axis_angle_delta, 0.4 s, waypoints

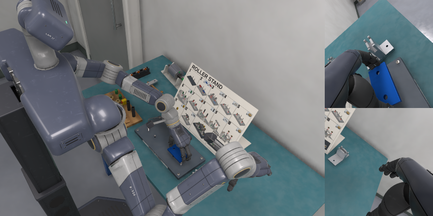R 363 -519 368, 0 0 -100, 100 0 0, 96, tips 15 -12 123, 21 106 124, 4 106 125, -13 107 122, -28 104 102. L 401 -179 85, -1 -1 -100, -2 100 -1, 84, tips 15 3 124, 24 -95 125, 6 -96 125, -11 -42 56, -22 -42 51. Base. Camera -109 -733 1130, 42 56 -71, 79 -61 0

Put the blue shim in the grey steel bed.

right position: 0.0 0.0 0.0; rotation: -0.71 -0.70 -0.05 0.1
left position: -0.1 0.1 -1.6; rotation: -0.59 -0.81 -0.01 0.8; gripper: 6.9; thumb: 0.1 -2.0 0.1; index: -0.1 1.2 0.1; middle: 0.0 0.9 0.0; ring: 0.0 0.0 0.0; little: 0.1 0.0 0.0
base: 0.0 0.0 0.0
